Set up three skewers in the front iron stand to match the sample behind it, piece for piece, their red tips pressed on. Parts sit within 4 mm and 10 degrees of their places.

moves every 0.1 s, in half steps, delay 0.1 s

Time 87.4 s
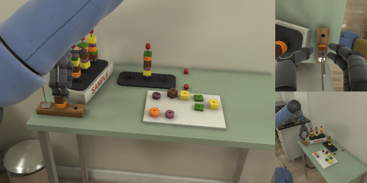C534 R445643467499600498489498401038t500469677i515530678m485530678e523507409

R628500521499504498500e565546431
R625498520e556544436
R623496521501502497500
R625498520500504496500
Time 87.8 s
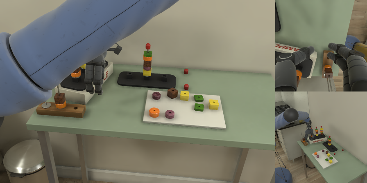C534 R474643472498600497487497401038t500469677i515530678m485530678e536518393

R625498520500504496500
R626498522500504496500e517508461
R628498521500504496500e506494471
R628496521e507502477
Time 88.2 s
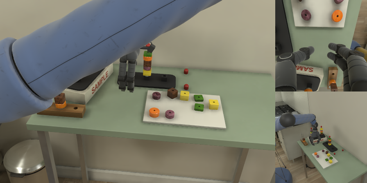C534 R502643477498600497484497401038t500469677i515530678m485530678e541520384

R628496521501504497500
R628498521501504497500
R628500523502504495500
R626506522
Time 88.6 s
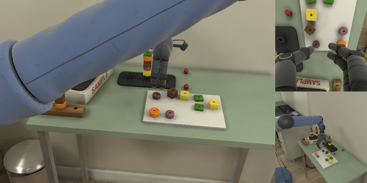C534 R530643482498600497481497402038t500469677i515530678m485530678e543523381

R616514520500502496500
R579530513
R540542505
R515530499
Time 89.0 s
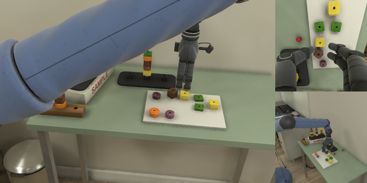C534 R548650486499600496480496402038t500469677i515530678m485530678e543526385

hold
hold
hold
R497518499
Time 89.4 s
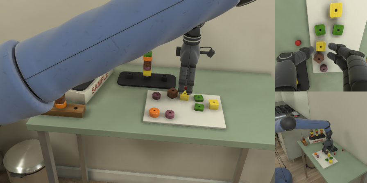C534 R549651485500600497480497402038t500469677i515530678m485530678e543526384

R497538499
R497540499
R497528499
R498512496
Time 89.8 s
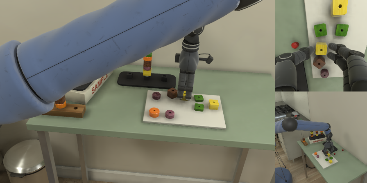C534 R548660486500600497480497402038t500469677i515530678m485530678e544530387

hold
hold
hold
R497498499t500505500i500495500m500496500
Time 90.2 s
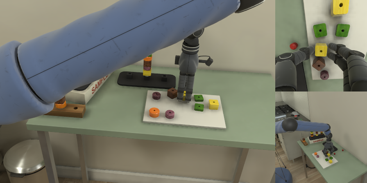C534 R548660486500600497480497402038t500469677i515530678m485530678e544530387

Rm500495500
Rt500505500i500495500
Rt500501500i500499500m500499500
Rt500506498i500496499m500497499
Rt500512496i500491497m500492498
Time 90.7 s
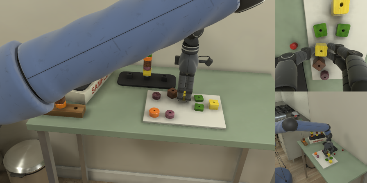C534 R548660486500600497480497402032t500472677i515526679m485527678e544530387

R496490497t500516494i500488496m500489496
R496466497t500514495e502500495
R494438496t500514495i500488496m500488496e497486490
R477410493m500489497
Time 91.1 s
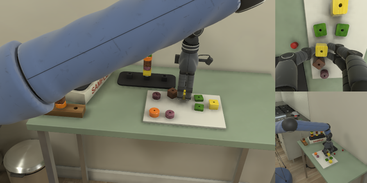C534 R548656486500600497480497402029t500474676i515526678m485526678e544528384

R456392492500498500500
R430396489e465424488
R410410483498498501500e463424491
R395428479
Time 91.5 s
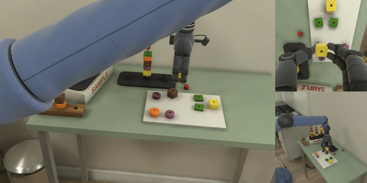C534 R537635484500600498481498402029t500474676i515525678m485526678e538514379

R388444478498498501500
R381458477
R376466477499496503500
R373474476
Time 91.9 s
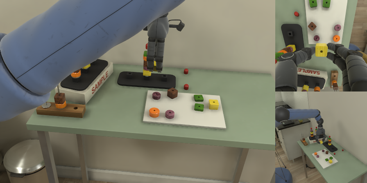C534 R512624479501600498483498402029t500474676i515525678m485526678e534506378

R373478476499496503500
R373484476
R373488474499496503500
R371494475
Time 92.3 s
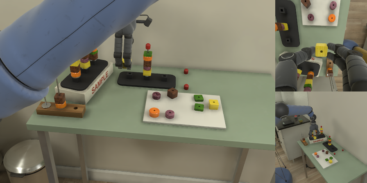C534 R485620474501600498485498401029t500474676i515525678m485526678e528499382

R371496475497498504500e480490543
R371498475497496504500e484500550
R373498476e475492550
R373498476e462480549
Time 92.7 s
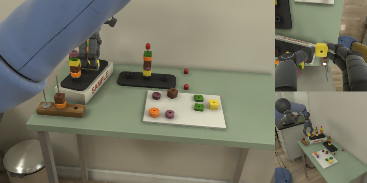C534 R458619470501600497488498401029t500474676i515525678m485526678e521495393

R376498477500498504500e455476550
R403504482e467486542
R435510485e482500533
R467508491e497508517
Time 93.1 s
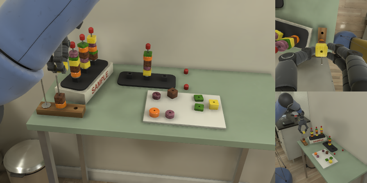C534 R435620465501600498489498401029t500474676i515525678m485526678e511489402

Re507512505
hold
hold
hold
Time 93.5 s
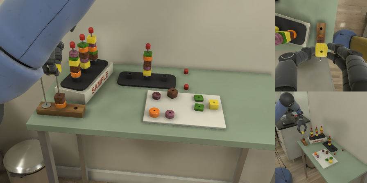C534 R433621465500600497489497401029t500474676i515525678m485526678e511489403

hold
R499502498
R500508500
R499512498
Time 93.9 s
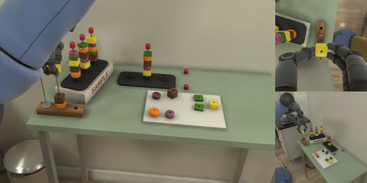C534 R433622465499600497489497401029t500474676i515525678m485526678e511490404

R499518498
R496532497
R496548497
R497564499
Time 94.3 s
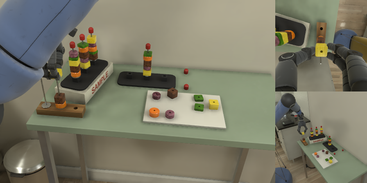C534 R433628465499600497489497401029t500474676i515525678m485526678e511493408

R499576498e508544549
R499562498e521556543
R498538496e529560528
R498514496e523540511
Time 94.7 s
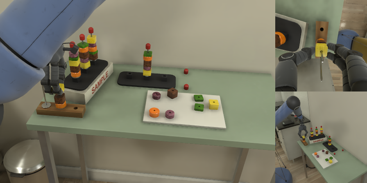C534 R433643465499600497489497401029t500474676i515525678m485526678e514503418

Re510516502
R496496497
R496498497
hold
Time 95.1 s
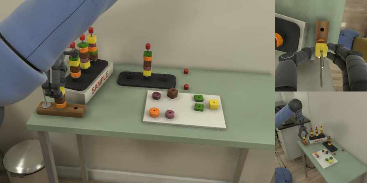C534 R433644465499600497489497401029t500474676i515525678m485526678e514504418

hold
Rt500507498i500494498m500494498
Rt500501500i500499500m500499500
Rt500499500i500501500m500502500
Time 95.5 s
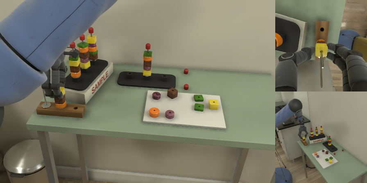C534 R433644465499600497489497401030t500473677i515526678m485526678e515504418

Rt500498500i500503500m500503500
Rt500497500i500504500m500504500
Rt500497500
Rt500497500
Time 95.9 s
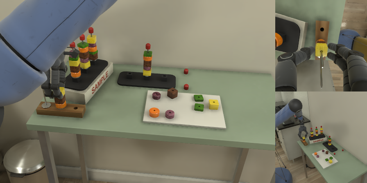C534 R433644465499600497489497401037t500470677i515530678m485530678e515504418

Rt500498500i500501500
Ri500501500
Rt500499500
R499484498
R504460498
R532454502502506499500
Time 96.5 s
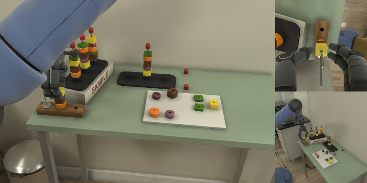C534 R433642465499600497489497401041t500468677i515531678m485531678e515502415

R578470509499518498500e557524437
R607488515499526498500e572546432
R617496517500530500500
R617498517499532498500
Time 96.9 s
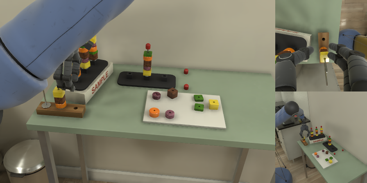C534 R451637468498600498475497403041t500468677i515531678m485531678e529510400

R616498515500534496500
R614496516500538496500
R616496515501540497500
R618498515501540497500e523518451
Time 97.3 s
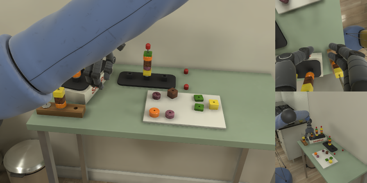C534 R477636472497600498449497414041t500468677i515531678m485531678e540519386

R618500515500540496500e500480462
R617496517500542496500e499482470
R617496517500544496500e509506473
R619498516500542496500e499492483
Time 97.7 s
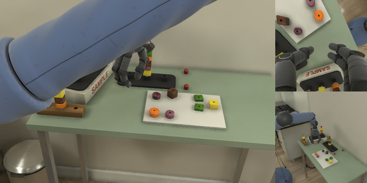C534 R503637476497600498425497434041t500468677i515531678m485531678e541518378

R620498516501542497500e496490491
R620494516500542496500e505506496
R619498516500540496500e510520502
R617506517501536497500e509522509
